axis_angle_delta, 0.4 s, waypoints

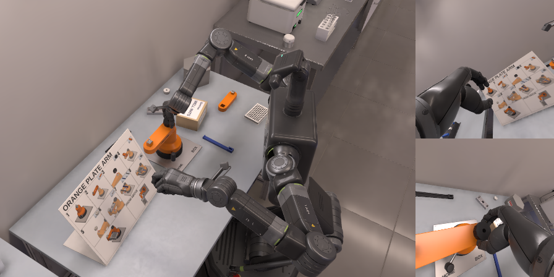R 482 -106 186, -1 1 -100, 46 -89 -1, 40, tips 13 19 124, 24 74 125, 6 73 125, -10 42 56, -22 42 51. L 399 370 372, 51 -14 -85, -82 22 -53, 30, tips 15 -24 124, 24 -69 126, 6 -69 125, -10 -40 66, -22 -40 59. Base. Camera 222 1128 1423, 5 -69 -73, -99 -14 7

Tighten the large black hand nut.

right position: 0.2 0.1 0.1; rotation: -0.01 0.00 -1.00 50.9; gripper: 2.5; thumb: 0.6 2.4 -0.6; index: -0.1 -1.2 -0.2; middle: 0.0 -1.0 -0.3; ring: 0.0 0.1 0.0; little: 0.1 0.0 0.0
left position: 0.1 0.0 0.0; rotation: -0.15 -0.87 -0.46 0.1; thumb: 0.0 0.0 0.1; index: 0.1 0.0 0.0; middle: 0.0 0.0 0.0; ring: 0.0 0.0 0.0; little: 0.0 0.0 0.0
base: 0.0 0.0 0.0
